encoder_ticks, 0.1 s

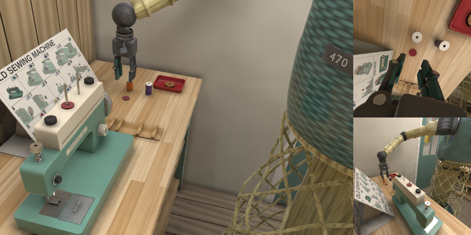R joints 103 119 50 107 75 65 -57, 277 -770 114, 0 1 -100, -77 64 1, 42. Torso joints 843. Base. Camera 634 264 694, -41 -70 -58, -89 45 9
3219,3404,2620,3271,2896,2792,1404,42,843,0,0,2048

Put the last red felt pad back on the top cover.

3227,3395,2579,3251,2886,2755,1405,42,843,0,0,2048
